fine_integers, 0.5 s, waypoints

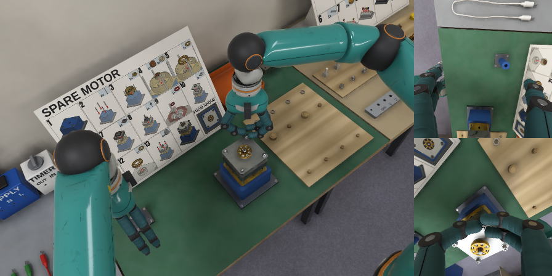R 551 -92 127, -6 9 -99, -77 -64 -1, 0, tips 0 -10 130, 12 4 129, -12 9 131. L 596 225 172, 0 0 -100, 97 -25 0, 126, tips 0 76 146, 12 -74 147, -12 -74 147. Base. Camera 277 262 778, 44 -36 -82, -75 -65 -11
55115,-9214,12652,-27905,13061,1395,0,0,-969,12982,1151,422,12881,-1151,939,13112,59615,22489,17176,-24831,-19189,55,12610,0,7569,14585,1151,-7408,14660,-1151,-7394,14664,0,0,0

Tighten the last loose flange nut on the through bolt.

54522,-9317,12764,-19471,24424,1607,0,0,-380,12591,1152,367,12842,-1151,454,12869,59591,22495,17162,-24831,-19191,51,12577,0,7558,14590,1152,-7399,14667,-1152,-7385,14672,-48,110,-1
